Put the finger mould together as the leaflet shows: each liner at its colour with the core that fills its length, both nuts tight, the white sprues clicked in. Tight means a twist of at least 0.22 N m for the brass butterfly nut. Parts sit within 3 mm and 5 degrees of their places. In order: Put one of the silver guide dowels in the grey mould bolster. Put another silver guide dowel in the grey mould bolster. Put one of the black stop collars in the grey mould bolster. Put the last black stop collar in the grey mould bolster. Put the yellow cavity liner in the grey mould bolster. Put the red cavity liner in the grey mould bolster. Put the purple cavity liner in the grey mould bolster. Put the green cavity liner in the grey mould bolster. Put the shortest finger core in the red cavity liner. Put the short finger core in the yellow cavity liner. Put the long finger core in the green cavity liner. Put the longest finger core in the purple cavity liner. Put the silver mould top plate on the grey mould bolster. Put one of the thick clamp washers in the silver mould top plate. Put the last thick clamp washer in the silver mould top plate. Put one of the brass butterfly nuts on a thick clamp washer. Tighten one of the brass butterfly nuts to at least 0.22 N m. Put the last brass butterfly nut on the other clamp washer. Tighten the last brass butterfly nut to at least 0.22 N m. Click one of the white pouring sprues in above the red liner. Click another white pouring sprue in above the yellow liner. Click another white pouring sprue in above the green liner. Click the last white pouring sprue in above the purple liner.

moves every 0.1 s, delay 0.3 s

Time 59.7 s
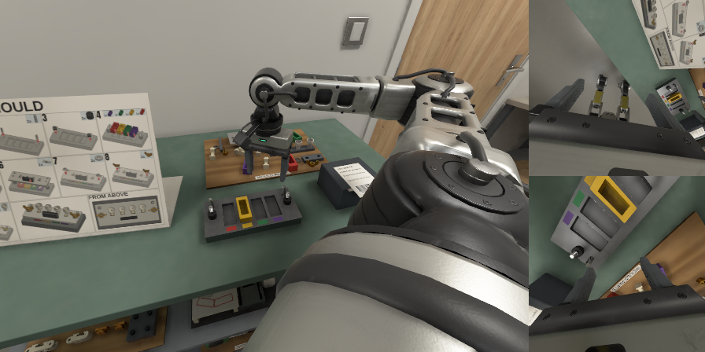C539 R501581353500600500408500539079e571529338 L415524277500600500558500581110e412483206 E447540

R512500520500518500500
R514501520500519500500
R514501519501519500500
R512501519501518500500
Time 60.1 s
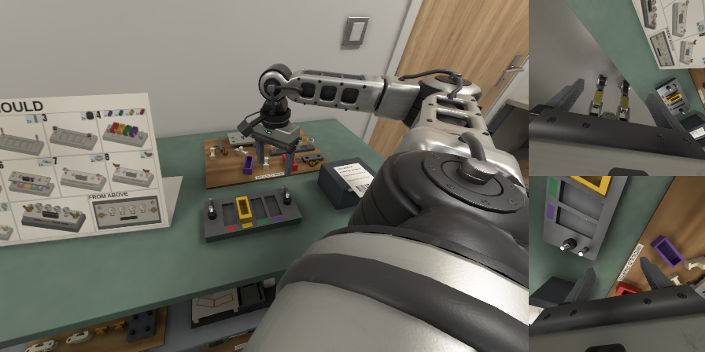C539 R507581362501600500424501565079e574529336 L415524277500600500558500581110e412483206 E447540

R511502519500518500500
R511502518500518500500
R511503518500518500500
R513506520500516500500
